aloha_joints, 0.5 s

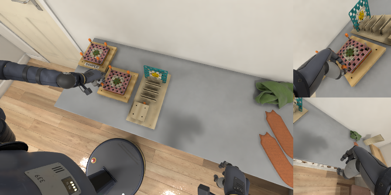R joints 26 89 -32 120 67 -52 32, 470 -386 197, 0 0 -100, 99 12 0, 15, tips 15 26 124, 15 68 126, 6 43 74, -10 40 66, -22 39 59. L joints 58 81 -86 131 28 -57 76, 433 321 102, 4 1 -100, -99 -10 -4, 3, tips 15 -33 124, 16 -57 125, 7 -44 68, -10 -40 60, -21 -40 54. Torso joints 708. Base. Camera 368 -139 794, 23 27 -93, 67 -74 -5
[1.011, 1.420, -1.503, 2.286, 0.481, -0.994, 1.331, 0.03, 0.015, -0.033, 0.124, 0.016, -0.057, 0.125, 0.007, -0.044, 0.068, -0.010, -0.040, 0.060, -0.021, -0.040, 0.054, 0.452, 1.551, -0.563, 2.100, 1.174, -0.906, 0.550, 0.16, 0.015, 0.026, 0.124, 0.015, 0.068, 0.126, 0.006, 0.043, 0.074, -0.010, 0.040, 0.066, -0.022, 0.039, 0.059, 0.708, 0.000, 0.000, 0.000]

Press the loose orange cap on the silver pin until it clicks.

[1.002, 1.417, -1.507, 2.276, 0.470, -0.984, 1.336, 0.01, 0.017, -0.050, 0.119, 0.019, -0.041, 0.119, 0.007, -0.044, 0.063, -0.010, -0.041, 0.057, -0.021, -0.040, 0.052, 0.454, 1.546, -0.562, 2.099, 1.173, -0.912, 0.549, 0.16, 0.015, 0.026, 0.124, 0.015, 0.068, 0.126, 0.006, 0.043, 0.074, -0.010, 0.040, 0.066, -0.021, 0.039, 0.059, 0.708, 0.000, 0.000, 0.000]
